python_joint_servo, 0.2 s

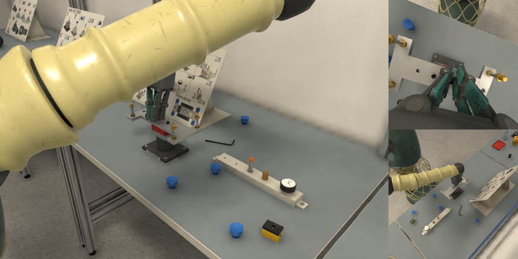R joints 114 34 57 107 -63 -70 -107, 664 -90 127, -20 5 -98, 23 97 0, 8. Torso joints 642. Camera -61 -647 576, 76 44 -48, 50 -87 -1
arm.servo_j([1.983, 0.599, 1.003, 1.872, -1.102, -1.224, -1.864])
arm.gripper.move(0.008)
torso.move(0.642)

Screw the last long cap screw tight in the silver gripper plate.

arm.servo_j([2.021, 0.610, 0.955, 1.897, -1.080, -1.106, -1.438])
arm.gripper.move(0.000)
